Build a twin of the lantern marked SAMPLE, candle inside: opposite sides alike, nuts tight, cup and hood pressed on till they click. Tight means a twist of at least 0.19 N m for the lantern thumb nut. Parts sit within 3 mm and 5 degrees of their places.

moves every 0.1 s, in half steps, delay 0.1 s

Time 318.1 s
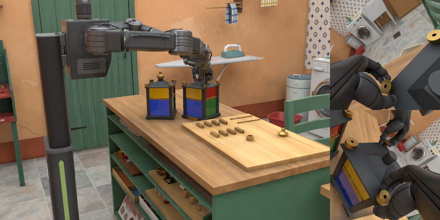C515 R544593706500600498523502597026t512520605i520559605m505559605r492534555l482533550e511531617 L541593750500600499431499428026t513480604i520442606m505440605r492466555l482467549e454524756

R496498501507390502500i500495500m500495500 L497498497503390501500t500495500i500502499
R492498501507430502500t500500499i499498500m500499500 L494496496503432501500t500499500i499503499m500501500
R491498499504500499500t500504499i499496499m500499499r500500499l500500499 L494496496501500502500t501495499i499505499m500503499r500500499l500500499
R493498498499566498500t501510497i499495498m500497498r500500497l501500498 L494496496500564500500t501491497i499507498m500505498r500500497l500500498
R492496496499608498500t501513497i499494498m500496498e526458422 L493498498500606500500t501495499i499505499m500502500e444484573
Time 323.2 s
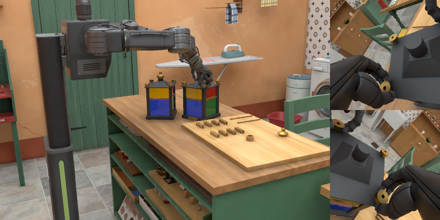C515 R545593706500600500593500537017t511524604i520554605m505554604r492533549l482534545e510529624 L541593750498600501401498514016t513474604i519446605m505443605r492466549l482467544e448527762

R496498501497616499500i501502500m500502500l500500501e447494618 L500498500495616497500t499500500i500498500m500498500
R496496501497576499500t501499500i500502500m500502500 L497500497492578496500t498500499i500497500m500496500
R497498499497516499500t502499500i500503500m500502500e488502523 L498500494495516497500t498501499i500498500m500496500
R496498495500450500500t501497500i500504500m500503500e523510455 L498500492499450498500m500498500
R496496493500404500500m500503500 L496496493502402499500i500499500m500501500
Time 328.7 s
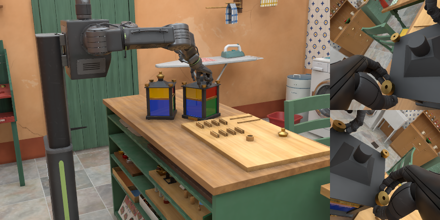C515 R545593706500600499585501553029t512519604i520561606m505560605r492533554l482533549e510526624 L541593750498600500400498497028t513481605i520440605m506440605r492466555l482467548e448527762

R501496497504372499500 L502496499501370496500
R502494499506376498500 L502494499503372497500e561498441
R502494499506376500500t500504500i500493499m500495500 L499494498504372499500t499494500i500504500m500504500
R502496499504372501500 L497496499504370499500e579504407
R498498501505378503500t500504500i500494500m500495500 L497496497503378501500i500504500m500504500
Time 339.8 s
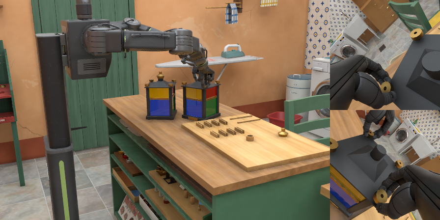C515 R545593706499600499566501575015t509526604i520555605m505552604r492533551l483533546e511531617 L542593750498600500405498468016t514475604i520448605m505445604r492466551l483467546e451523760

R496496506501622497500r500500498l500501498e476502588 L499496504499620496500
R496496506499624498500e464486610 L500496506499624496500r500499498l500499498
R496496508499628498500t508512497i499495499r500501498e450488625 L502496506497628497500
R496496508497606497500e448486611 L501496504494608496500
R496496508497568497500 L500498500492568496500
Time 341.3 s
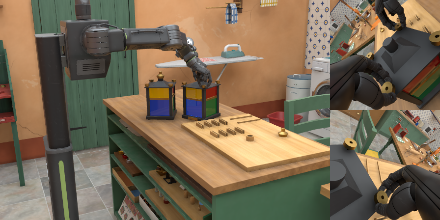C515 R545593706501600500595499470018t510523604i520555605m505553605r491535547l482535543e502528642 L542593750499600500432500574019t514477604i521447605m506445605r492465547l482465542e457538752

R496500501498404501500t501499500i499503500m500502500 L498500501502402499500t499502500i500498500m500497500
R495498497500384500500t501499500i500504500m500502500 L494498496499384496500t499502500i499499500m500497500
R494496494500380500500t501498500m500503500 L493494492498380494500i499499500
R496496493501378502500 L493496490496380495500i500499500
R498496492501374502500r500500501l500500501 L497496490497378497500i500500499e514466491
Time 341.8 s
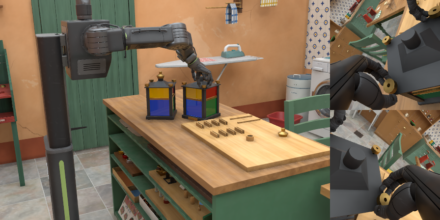C515 R545593707501600499596500528025t510520604i520559605m505557605r491535547l482535543e509526629 L542594752498600501403498523025t513480604i520443605m506442605r492465547l482465542e448531762

R500496494503372501500t501499500m500501500r500499503l500500502 L498498494499372496500e529484474
R501496497504372501500m500501500l500499503 L501496497501370496500
R504496499504374499500i500501500m501502500r500499506l500499505 L502496499503372497500e559496441
R504496499504374499500t501505500i500496500m501496500r500500506l501499505 L500496500503372497500t500495500i500503501m499504501r500501508l501502508
R504496499504372501500 L500496500502370499500e576506410
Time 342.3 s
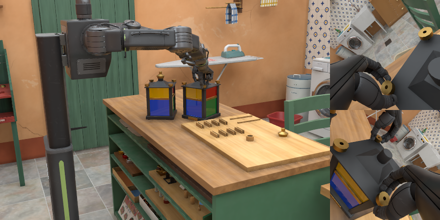C515 R544593707500600498540502592028t512519604i520560605m505559605r491534551l482534546e511530618 L542594750499600499419499441025t513480604i520443605m506442605r492465547l482465542e453525758

R499498498505376503500t501505500i500495500 L497496499502374499500t500495500i500504500m500505500
R494498500507408502500t501500500i500496500m500496500 L497496497503408501500t500496499i499500499m500501499
R492500501505454503500t500503499i500499500m500499500 L494498496503454501500t501491498i499501499m500502498r500500499l500500499
R494500500502520499500t501508498i499497499m499498499r500500498l500500499 L495500497501518502500t503487496i499503499m500503498r500500497l500500498
R495498497499574498500t501513496i499496498m499497498l500500498 L496498499501572502500m500504498
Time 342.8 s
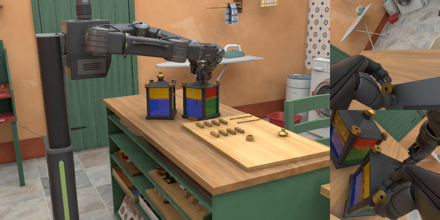C515 R545593707500600500469500595021t513521605i520555605m506554605r491534556l482533550e507540629 L542593751501600500478500402020t511479605i520446605m505446605r492466555l482467550e465527744

R493498498500608500500t501509498i499498499m500499499r500500497e527456420 L496498499501608502500t503488497i500504499m500505498r500500498l500500498e445480570
R492498501502620499500t502508498i499496499l501500498 L497498499500622500500t501488497r500500498l501500498
R492498501504622501500t502509498i499495499m500498500r500500498l501500498e511436475 L497498499498624501500r500500498
R492498501504624501500t503511498r500500498e503468501 L496498499498626501500m500504499r500500498l500500498e442502556
R494498502504628501500i499494499m500496499r500500498l500500498e496498520 L496498499498630501500i499504499r500500498l500500498
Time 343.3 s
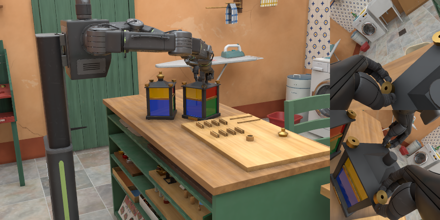C515 R545593706501600498534502594019t511523604i520555605m505553604r491534552l483533547e511531618 L542593750500600500424500435018t512477604i520447605m505446604r492466551l483467547e455524756

R499496503504630499500m500495498r500500498l500500498 L498498501499630498500
R499498503503626497500t504510498r500500498 L498498501499624496500t499490497m500505498r500499498l500500498
R498498501501624496500t504509498i500496499m500496499l500500499e476500588 L499496503499622496500t499492498m500504499
R498498501499626496500t502504499i500499499m500499499r500501500e464494604 L501496502497624497500t500497500i500502500m500502500r499500500l500499500
R498498501497628499500t501500500i500501500m500501500r500500501l500500501e452496618 L501498504497628499500t500501500i500499500m500499500r500501501l500500501
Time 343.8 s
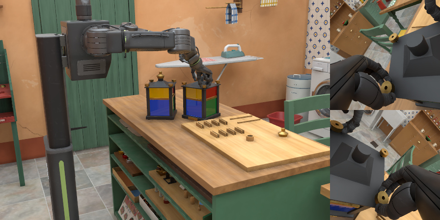C515 R545593706499600500594501535017t510523604i520554605m505553604r492534549l482533545e510531625 L542593750498600501401498516018t512476604i520446605m505446605r492466548l482467544e448530762

R498498501497610499500t500499500i500502500m500502500e449494609 L499500498495610497500t500501500m500498500
R497498499497572499500t500499500i500503500m500502500 L496500495492572496500t500501500i500499500m500497500
R497496497499514498500t501499500i500503500m500502500 L496500493495514497500t500502500i500499500m500497500
R496494495499452498500t501497500i500503500m500503500e521498462 L494498494499452498500t500503500i500498500m500497500
R496494493499406498500 L494496494502406499500e442476561
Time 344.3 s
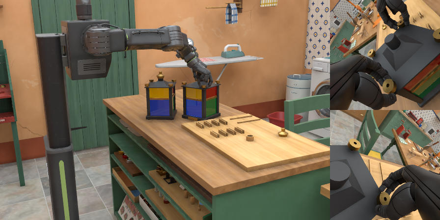C515 R545594707500600500596500474023t510521604i520557605m505557605r492534550l482533545e503529641 L543594751499600500430500571022t513478604i520443605m505443605r492467549l482467545e456538753

R496496493499384498500r500500501l500500501 L493496492499384498500e446456553
R498498494500378500500t501499500i500501500m500501500r500500503l501499502 L495496491497378497500
R499498496500376500500 L497496490496378495500r500500501l500500501
R499498496501374502500t502500500m500501500r500501503l501499502 L500498494496376495500m500499500r500500502l501501502e517452488
R499498496503372501500i500501500r500500502 L501496496499374496500t500501500i500499500r500499504
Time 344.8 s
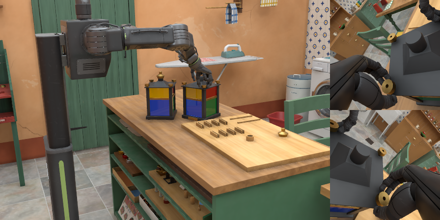C515 R544594707500600499585501552028t511519604i520559605m505559605r492534553l483532547e511527622 L542594751498600500400498497027t513481604i520441605m505441605r492467550l482467545e448527762

R501496496504374501500r500500502l500500501 L501496497501374496500l501501502
R503496497504376499500l500500501 L499496498503374497500r500499503e561492441
R504494499506376498500t500505500i500496500m500496500l500501502 L500496500504372499500t500495500i500505500m500504500r500500503l500499503
R504496499504372501500 L500496500502370499500e579504407
R500498500505376503500t500505500 L499496498503374501500t500495500i500505500m500504500
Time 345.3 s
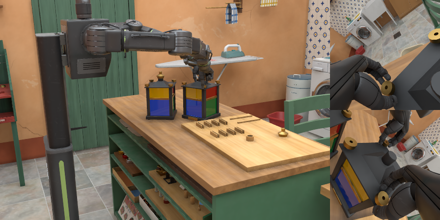C515 R545593706500600498524502597027t513519604i520559605m505559605r492534555l482532549e511533618 L542594751500600499431499428027t513480604i520441605m505441605r492466554l483468548e456525755

R496498499505408503500t500499500i500496500m500496500 L497496497503408501500t500501500i500504500m500504500
R492498501504452501500i500498500 L495496497503454501500t501496499i499501500m501500500
R493498498502520499500t500504499i500499500m501500500l500500499e508496479 L493498498501520502500t501491498i499502499m500502499r500500498l500500499
R493498498499574498500t501510498i499498499m500499499r500500498l500500498 L493498498500574500500t502488497i499503498m500503498l500500498
R494498496500608500500t501514497i499496499m500498499 L495496497500608500500t501490498i500502499r500500497
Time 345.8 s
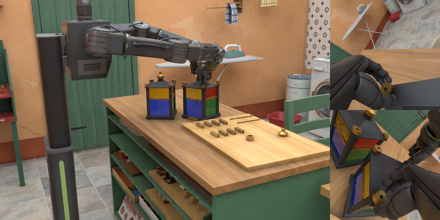C515 R546593707500600500472500596021t513521605i520555605m505554605r492534555l482533550e508540628 L543594751500600500476500403020t512479604i520447605m505445605r492466555l482467550e465526744

R491498497504620499500t501511497r500500497l501500498e520432445 L493496498500620500500i500502500l501500498e437484573
R489498499504622501500t503510497i499493498m500497499l501500498e512432477 L494498500500624500500t498490497i500503499m500504499r499500498l501500498
R490498501504622501500i499492498m500497499r500500498e503468497 L494498502498626501500r499500498
R492498502504624501500r500500498l500500498e497496522 L494498502497626499500i499505499m500506499r500500498l500500498
R495496504504626499500t505509498r500500498l500500498 L495498504497626499500t497490497r500500498l500500498
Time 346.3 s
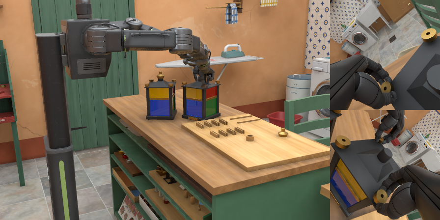C515 R545593706500600498549501587016t510526604i519556605m505553604r492534552l483533547e511529617 L542594750499600500414499449016t515475604i520448604m505445604r492466552l483467547e453523758

R496496506503624497500t506509498r500500498 L497496505499622496500i499504499r500500498
R496496506501622496500e476504583 L497496505499620496500t497491498m500506498r500500498l500500498
R496498506499624498500t507511497i499494498r500501498l500501498e468498603 L500496506498622494500e514586479
R497498505499626498500 L502496506497624497500
R497498505497614499500e447492618 L500498506494614496500t496489497m500504498r500499499l500499499
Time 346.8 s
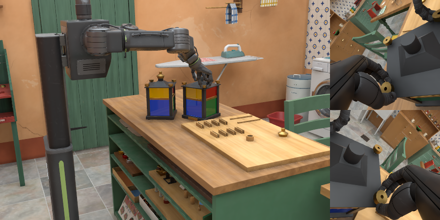C515 R545593706500600500598500521016t509525604i519554605m505552604r492534549l482533545e509530628 L542593750498600502405497531016t514476604i520448605m506446605r492466549l482467544e449532761

R497498505497578499500 L499500503494578496500
Rt509512497i500495499r499501499l500501499
L500500500497516499500t494489497r500499499l500499500
hold
L500500500
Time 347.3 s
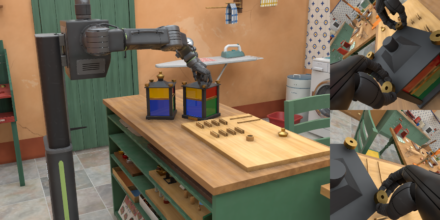C515 R545593706500600500596500470016t510525604i520554605m505553604r491535548l482535543e502529642 L542593750500600500432500573017t514476604i520447605m506446605r492465548l482466543e457539752

hold
Rt507510498i499495499r500501499 Lt496491497i500504499r499499500
R497500505t503504499i500498499m500499499 Lt499496499i500501500m500502500r500499500
R497500505500498500500t500499500i500501500m500501500r500499500 L501500502499498498500t500501500i500499500m500499500r500501500
R497500505500468500500m500501500r500499501 L501500504500468500500t500501500r500501500
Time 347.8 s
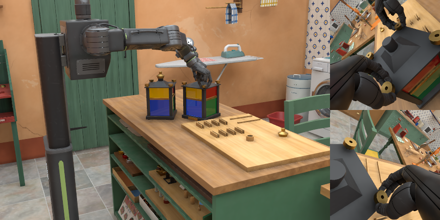C515 R545593706501600500595499470017t510524604i520554605m505553604r491536547l482535543e502529643 L542593750499600500432499574017t513477605i520447605m506446605r492464547l482465543e458539751

R497500503501430502500t501499500i500502500m500501500 L499500503500428500500t499501500i499498500m500498500
R496500499501398502500t501499500i500503500m500501500 L496498499500396500500t499502500i499499500m500497500
R494498496501384502500t501498500i500504500m500503500 L492496494499382496500t500503500i499498500m500496500
R494496494500378500500 L493496490498380494500t500503500
R496496493500374500500t500498500l500500501 L494496489498378494500i500498499m500499500
